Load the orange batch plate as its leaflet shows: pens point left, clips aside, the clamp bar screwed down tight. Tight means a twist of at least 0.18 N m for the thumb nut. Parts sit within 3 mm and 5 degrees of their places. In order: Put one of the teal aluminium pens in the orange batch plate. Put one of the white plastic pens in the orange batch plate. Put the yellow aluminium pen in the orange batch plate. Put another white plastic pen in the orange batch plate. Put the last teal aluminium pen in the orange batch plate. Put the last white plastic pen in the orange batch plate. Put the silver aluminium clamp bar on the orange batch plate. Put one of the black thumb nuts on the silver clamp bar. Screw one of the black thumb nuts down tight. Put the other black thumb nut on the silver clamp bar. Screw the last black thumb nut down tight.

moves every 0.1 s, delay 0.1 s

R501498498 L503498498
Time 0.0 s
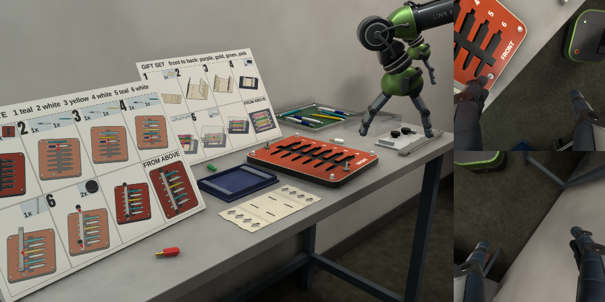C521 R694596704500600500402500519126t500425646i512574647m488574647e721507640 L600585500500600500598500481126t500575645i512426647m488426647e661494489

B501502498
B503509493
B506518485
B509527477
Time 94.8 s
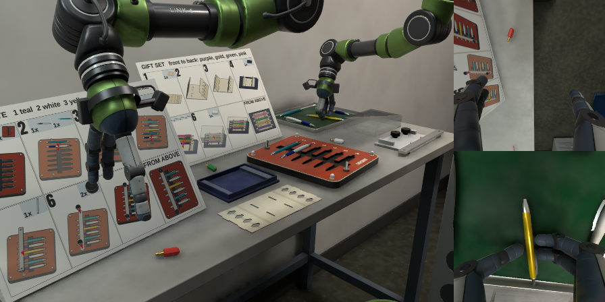C521 R587616632503600505549494587016t500483628i512517630m488516630e646532580 L462570389500600500557500418126t500575645i512426647m488426647e525510450

R501502501t500497503
R500502502
R499502502
Rt500497503
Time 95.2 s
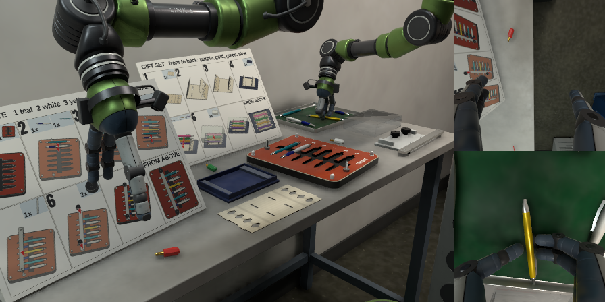C521 R587615632503600505549494587017t500483629i512517630m488516630e645532580 L462570390500600500557500418126t500575645i512426647m488426647e525510450

Rt500496503
hold
R501503501
hold
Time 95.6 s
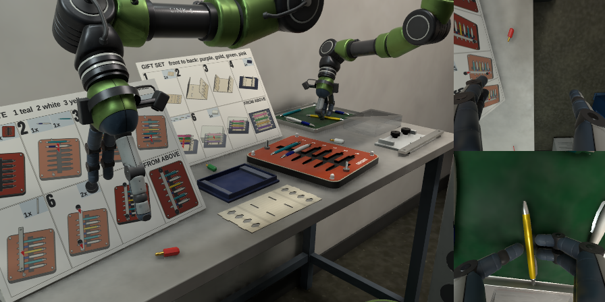C521 R587615633503600505549494587017t500483629i512517630m488516630e645532581 L462570390500600500557500418126t500575645i512426647m488426647e525510450

Rt500495503
Rt500498503i500499501m500499501
Rt500503501i500496500m500496500
Rt500504501i500495500m500495500
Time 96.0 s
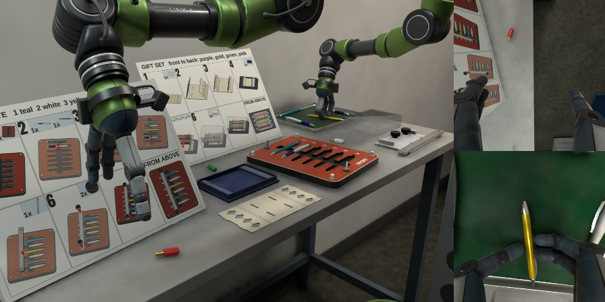C521 R587615633503600505549494587017t500483629i512517630m488516630e645532581 L462570389500600500557500418126t500575645i512426647m488426647e525510450

Rt500504501i500495500m500495500
Rt500504501i500495500m500495500
Rt500499501i500500501m500499500
Rt500499500i500500499
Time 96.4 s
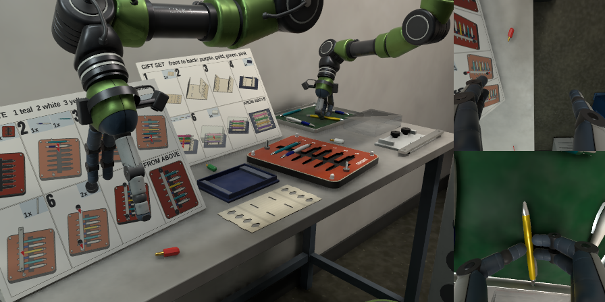C521 R586616633503600505549494587007t500488629i512512631m488512631e645532581 L462570389500600500557500418126t500575645i512426647m488426647e525510450

Rm500500499
hold
Rt500500501
hold
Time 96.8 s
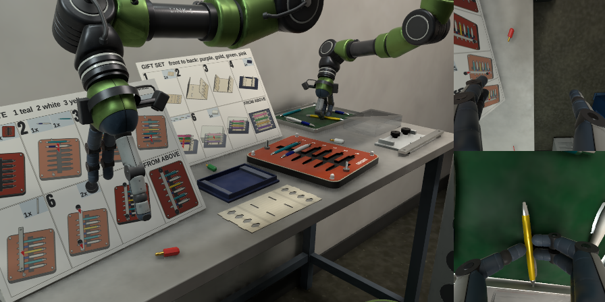C521 R587616633503600505549494587008t500487628i512512630m488512630e645532581 L462570390500600500557500418126t500575645i512426647m488426647e525510450

hold
hold
R497500502499500499500
R492499503498500498500
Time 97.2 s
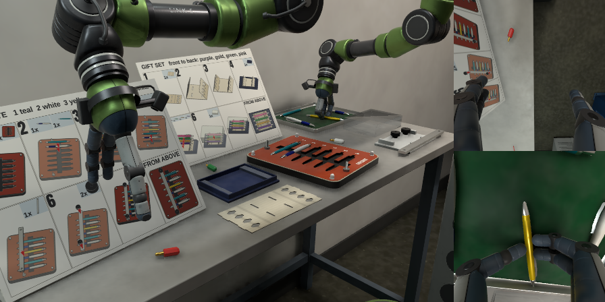C521 R586616633503600505549494587008t500487628i512512630m488512630e645532581 L462570389500600500557500418126t500575645i512426647m488426647e525510450

R490495504495500492500
R494493503492500487500
R506492499493500487500
R519494493495500491500
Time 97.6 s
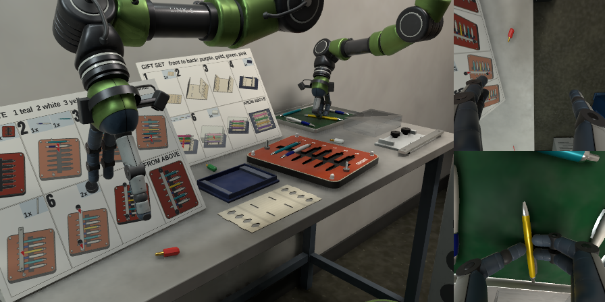C521 R584615634509600501549495587008t500487629i512512630m488512630e640530586 L462570390500600500557500418126t500575645i512426647m488426647e525510450

R529498486498500497500i500499500
R532501483500500501500t500504501i500496501m500495501
R525502486501500502500
R515502491t500505500i500496500m500495500
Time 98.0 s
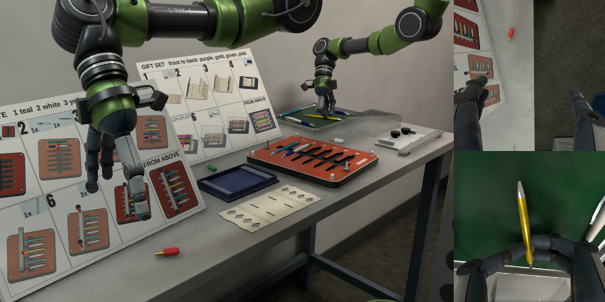C521 R591614631516599497549495587007t500488629i512511630m488511630e643531584 L462570390500600500557500418126t500575645i512426647m488426647e525510450

Rt500500499m500500499
Rt500501499i500499499m500498499
hold
hold
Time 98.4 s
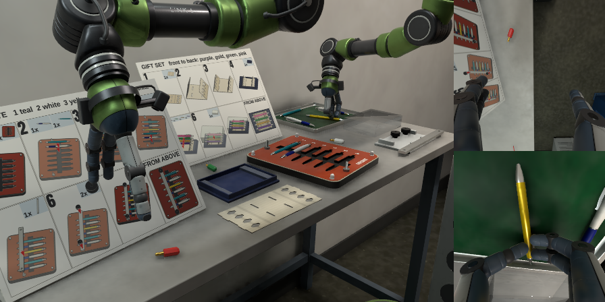C521 R594614628514599498549495587002t500490629i512509631m488509631e646532580 L462570389500600500557500418126t500575645i512426647m488426647e525510450

hold
R502498500m500499500
R502495500
R501489500t500499500i500501500m500501500
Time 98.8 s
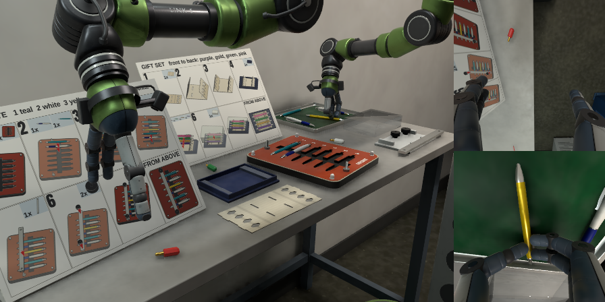C521 R594614628514599498549495587002t500490629i512509631m488509631e646532580 L462570390500600500557500418126t500575645i512426647m488426647e525510450

R500484500500502500500t500497500i500503500m500503500
R497478501502508502500t500491500i500508500m500509500
R495476501503515503500t500484500i500515500m500515500
R496479502504521503500t500478504i500522503m500523503
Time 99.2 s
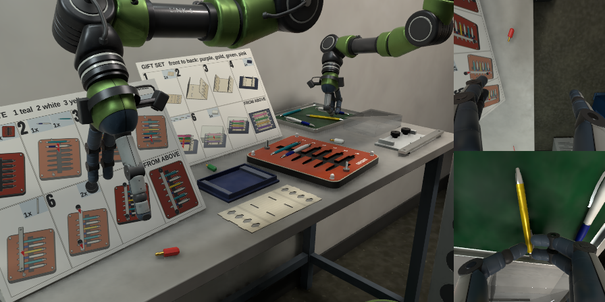C521 R594610629514599498551495586007t500487629i512512631m488511631e647533579 L462570390500600500557500418126t500575645i512426647m488426647e525510450

R497484502505524502500t500474515i500527514m500527514
R498490503505526500500t500477515i500523514m500524514
R498494503505526500500t500485510i500515510
R498497504505526500500t500490504i500510504m500510504
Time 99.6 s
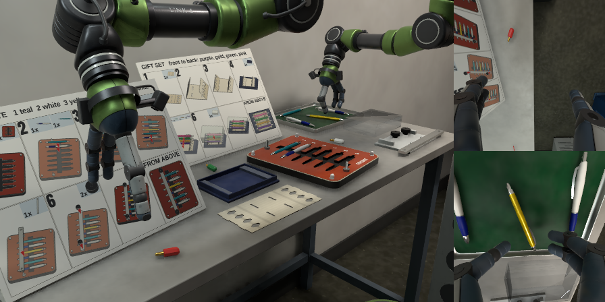C521 R592604629512599500569492571065t500459642i512540642m488540643e650534574 L462570390500600500557500418126t500575645i512426647m488426647e525510450

R497498504505526500500
R496498504504526500500
R494498504504526501500
R494498504503526502500
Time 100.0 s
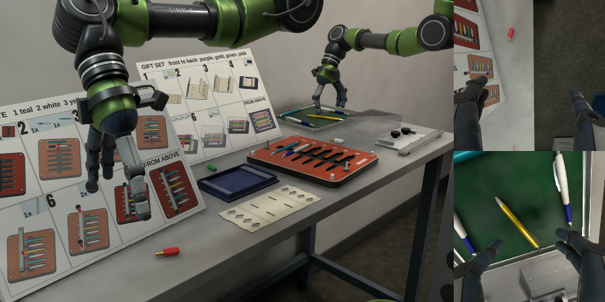C521 R591604631513599501587488549084t500449646i512550646m488550647e653535571 L462570390500600500557500418126t500575645i512426647m488426647e525510450

R493499503503526502500
R493498504502526502500
R492498503501526502500
R492499503500527502500
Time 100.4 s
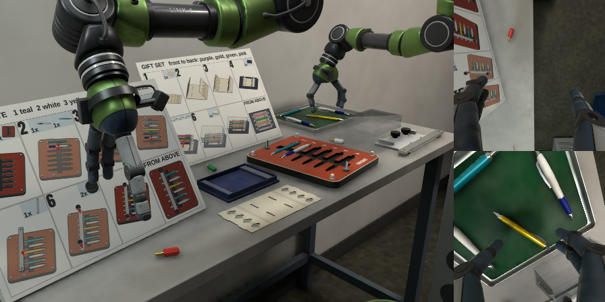C521 R589603632512599501597488522085t500449646i512550646m488550647e654535569 L462570390500600500557500418126t500575645i512426647m488426647e525510450

R492500502499527501500
R494502502499527500500
R495503502499526499500
R495505502500526498500
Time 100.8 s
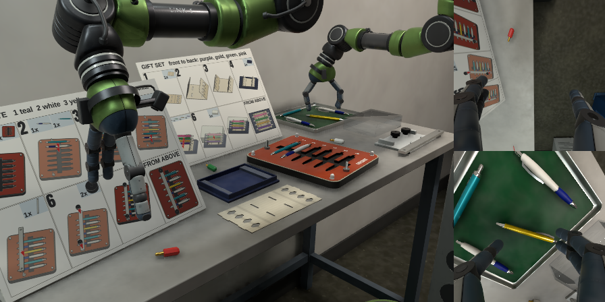C521 R586603633511599497599489494085t500449646i512550646m488550647e654535569 L462570390500600500557500418126t500575645i512426647m488426647e525510450

R495505503500526497500
R495506504501526497500
R494505505502525497500
R496504504502518498500
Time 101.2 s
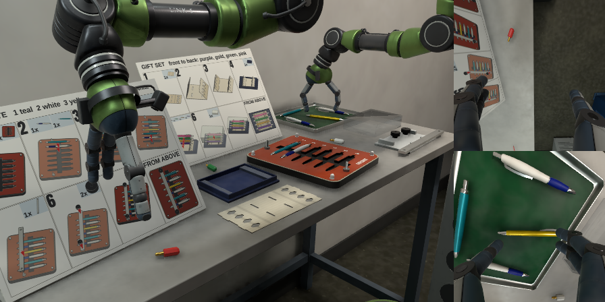C521 R584605633512599493593486466085t500449646i512550646m488550647e653535569 L462570390500600500557500418126t500575645i512426647m488426647e525510450

hold
hold
hold
hold
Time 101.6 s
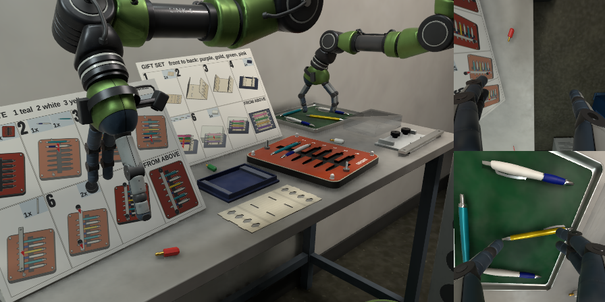C521 R583606634513599493586485452085t500449646i512550646m488550647e652535570 L462570390500600500557500418126t500575645i512426647m488426647e525510450

hold
hold
hold
hold
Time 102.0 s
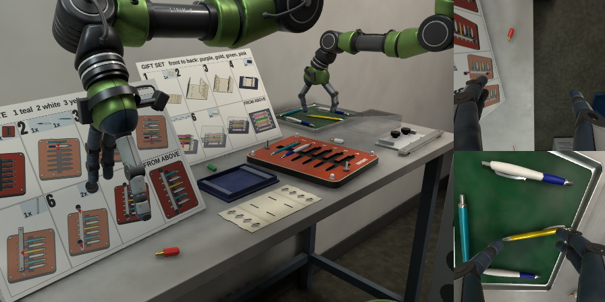C521 R583606634513599493586485452085t500449646i512550646m488550647e652535570 L462570390500600500557500418126t500575645i512426647m488426647e525510450

hold
hold
R502503500500498500500
R503505499500496500500
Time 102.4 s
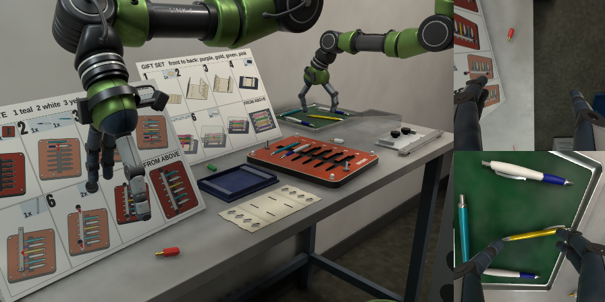C521 R583606634513599493586485452085t500449646i512550646m488550647e652535570 L462570390500600500557500418126t500575645i512426647m488426647e525510450

R503507499
R503507499
R502507500
R502505500500499501500
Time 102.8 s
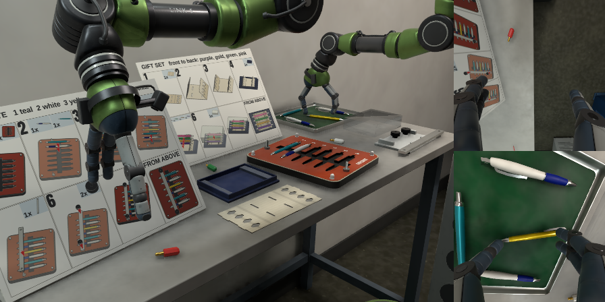C521 R583608634513599493588485455085t500449646i512550646m488550647e652535570 L462570390500600500557500418126t500575645i512426647m488426647e525510450

R501504500
R501504500
hold
hold
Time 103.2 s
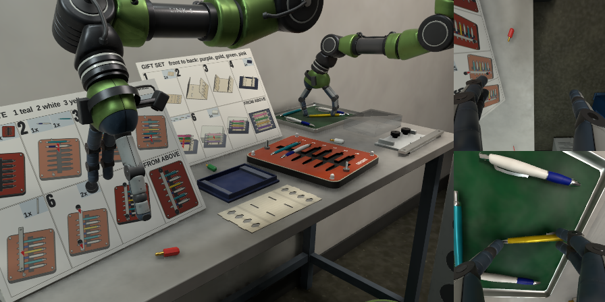C521 R583609634512599493588486455085t500449646i512550646m488550647e652535570 L462570390500600500557500418126t500575645i512426647m488426647e525510450

Rt500499500
hold
hold
hold
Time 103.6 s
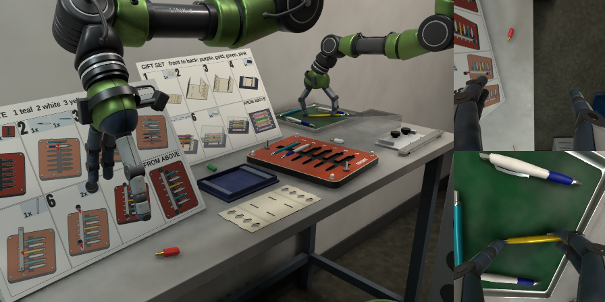C521 R583609634512599494588486455085t500449646i512550646m488550647e652535570 L462570390500600500557500418126t500575645i512426647m488426647e525510450

hold
hold
hold
R502501499499500499500i500501501
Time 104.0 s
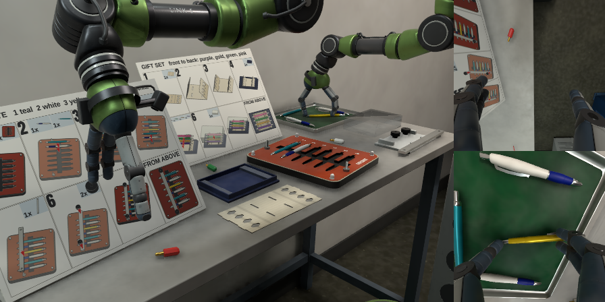C521 R583610634512599494588486455085t500448645i512550646m488550647e652535570 L462570390500600500557500418126t500575645i512426647m488426647e525510450

hold
hold
hold
R503501498
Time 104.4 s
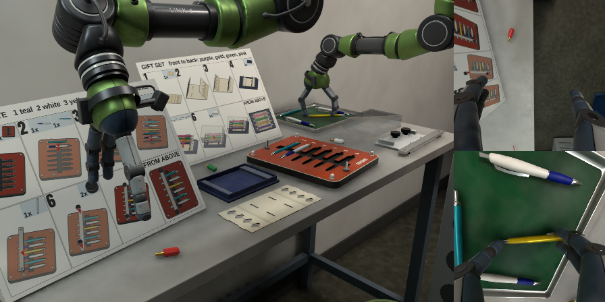C521 R583609634512599493588486455085t500448645i512551647m488550647e651535570 L462570390500600500557500418126t500575645i512426647m488426647e525510450

R505501497
R508501496i500499499
R511501495
R514501494
